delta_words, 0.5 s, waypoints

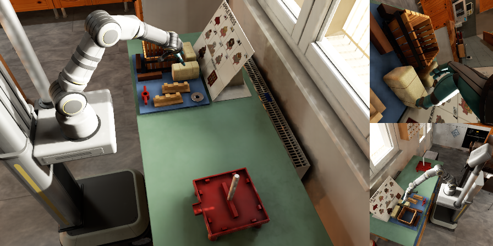R -6 854 1069, 41 91 8, -19 0 98, 64, tips 13 1 104, 18 78 106, 3 78 105. Base. Camera 987, 1 78 63, 100 -1 0

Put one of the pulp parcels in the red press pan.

R left 1 down 22 near 2 ccw 1 close 4t500504500i500499500m500498500
